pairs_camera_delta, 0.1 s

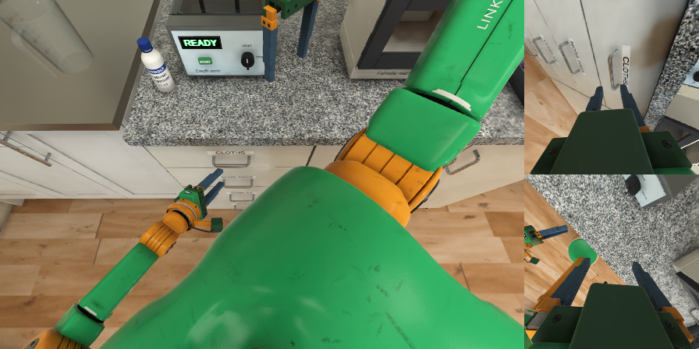R 46 -213 402, 0 40 92, 71 -65 29, 80. L -119 13 591, 34 -49 80, 0 -85 -52, 32. Camera 1347, 0 -40 -92

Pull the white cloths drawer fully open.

R: position x=+0 y=+0 z=+0 rotation rx=+0.1 ry=+0.0 rz=+0.0 | L: position x=+0 y=+0 z=-1
